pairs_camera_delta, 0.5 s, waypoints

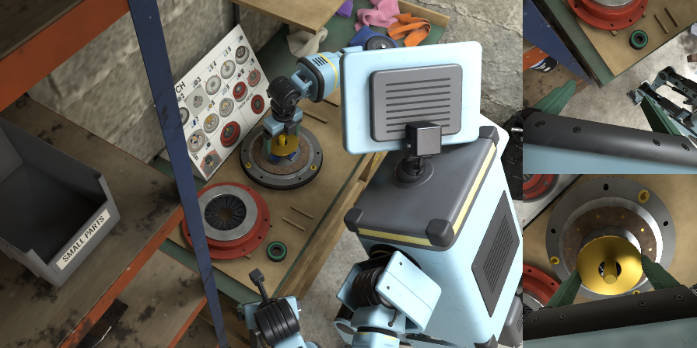R 62 -101 1454, 0 57 82, 80 -49 34, 96. L 11 305 1107, -9 12 99, 98 -16 11, 110. Base. Camera 1237, 0 -57 -82

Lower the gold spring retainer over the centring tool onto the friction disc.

R: position x=+1 y=+9 z=+11 rotation rx=+0.2 ry=+0.1 rz=+0.3 grip=-10 | L: position x=+0 y=+0 z=+0 rotation rx=-0.1 ry=+0.2 rz=+0.4 | base forward=+0 left=+0 turn_left=+0.0
